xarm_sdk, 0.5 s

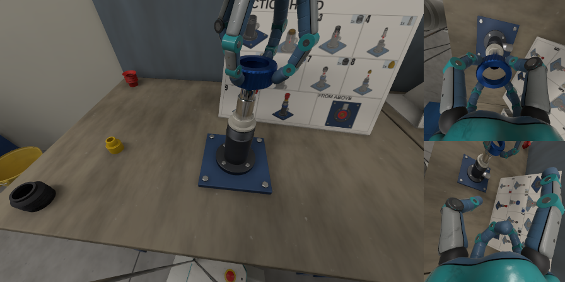R 398 -182 284, 18 69 -71, 97 -25 0, 56, tips 0 -35 123, 87 0 115, 0 34 123, 17 0 79. L 367 26 219, -1 -1 -100, 42 91 -1, 54, tips 0 33 123, 34 0 123, 0 -34 123, -33 0 123. Base. Head 16 48. Camera 152 21 302, 64 18 -74, 27 -96 0
right.set_servo_cartesian([398.3, -181.6, 284.1, -179.6, -45.0, 75.1])
right.set_gripper_position(375)
right.move_thumb(0.0, -34.7, 122.8)
right.move_index(87.4, 0.0, 115.0)
right.move_middle(0.0, 34.4, 123.0)
right.move_ring(17.4, 0.0, 79.3)
left.set_servo_cartesian([366.7, 25.7, 219.3, -179.2, -0.6, 155.1])
left.set_gripper_position(364)
left.move_thumb(0.0, 33.2, 122.5)
left.move_index(34.1, 0.0, 122.5)
left.move_middle(0.0, -34.2, 122.5)
left.move_ring(-33.3, 0.0, 122.6)
base.move(0.0, 0.0, 0.0)
head.move(15.9, 48.0)

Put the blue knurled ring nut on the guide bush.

right.set_servo_cartesian([398.5, -181.5, 284.0, -179.7, -45.0, 75.1])
right.move_thumb(0.0, -34.9, 122.0)
right.move_index(87.4, 0.0, 115.3)
right.move_middle(0.0, 33.8, 123.4)
right.move_ring(17.3, 0.0, 79.9)
left.set_servo_cartesian([367.6, 26.2, 158.1, -179.3, -0.5, 155.0])
left.set_gripper_position(267)
left.move_thumb(0.0, 18.1, 117.4)
left.move_index(11.1, 1.0, 113.5)
left.move_middle(0.0, -11.6, 114.7)
left.move_ring(-11.3, 2.0, 114.6)
